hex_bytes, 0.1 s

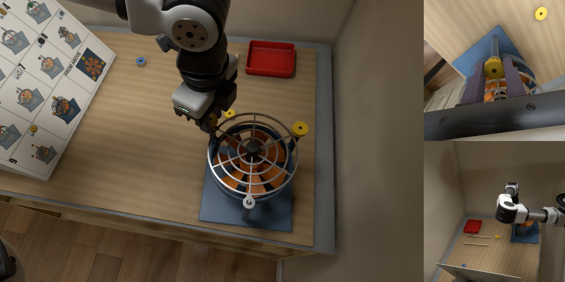R -29 412 249, 0 100 -1, 53 1 85, 26. Base. Camera 605, -6 90 44, 100 6 0

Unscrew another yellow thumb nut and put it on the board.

8007FF7BF800800829FFD800800800
